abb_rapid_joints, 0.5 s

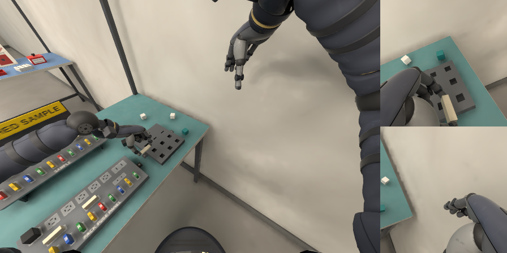R joints 105 33 -59 106 -104 111 -115, 494 -123 398, 0 0 -100, 100 0 0, 96, tips 15 -12 123, 21 106 124, 4 106 125, -13 107 122, -28 104 102. L joints 51 69 -53 123 85 -57 20, 441 188 118, -18 -26 -95, -83 56 1, 27, tips 14 -17 124, 15 -72 125, 6 -45 63, -10 -43 56, -22 -42 51. Torso joints 688. Base. Head 0 45. Camera 131 0 552, 71 0 -71, 0 -100 0
T_ROB_R: MoveAbsJ [104.9,33.4,-59.4,105.8,-103.8,111.5,-115.2], vmax, fine, tool0;
T_ROB_R: g_MoveTo 96.0;
T_ROB_R: Set_thumb [15.0,-12.0,123.1];
T_ROB_R: Set_index [21.1,105.7,124.2];
T_ROB_R: Set_middle [4.0,106.2,125.3];
T_ROB_R: Set_ring [-12.5,106.7,121.6];
T_ROB_R: Set_little [-28.2,104.4,102.2];
T_ROB_L: MoveAbsJ [51.4,69.2,-53.3,123.2,85.3,-57.1,19.8], vmax, fine, tool0;
T_ROB_L: g_MoveTo 26.9;
T_ROB_L: Set_thumb [14.4,-16.8,124.3];
T_ROB_L: Set_index [14.8,-72.4,125.3];
T_ROB_L: Set_middle [6.4,-44.9,63.2];
T_ROB_L: Set_ring [-10.1,-42.7,55.8];
T_ROB_L: Set_little [-22.0,-41.7,50.6];
Set_torso [687.8];
Set_base [0.0,0.0,0.0];
Set_head [0.1,45.0];

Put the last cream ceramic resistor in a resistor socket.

T_ROB_R: MoveAbsJ [104.9,33.4,-59.5,105.8,-103.9,111.5,-115.2], vmax, fine, tool0;
T_ROB_R: Set_thumb [14.9,-11.9,123.1];
T_ROB_L: MoveAbsJ [36.8,86.7,-50.7,116.6,126.3,-48.2,-15.0], vmax, fine, tool0;
T_ROB_L: g_MoveTo 11.9;
T_ROB_L: Set_thumb [15.5,-31.6,122.2];
T_ROB_L: Set_index [16.5,-59.1,122.8];
T_ROB_L: Set_middle [6.4,-45.0,63.1];
T_ROB_L: Set_ring [-10.2,-42.9,55.6];
T_ROB_L: Set_little [-21.6,-41.7,50.5];
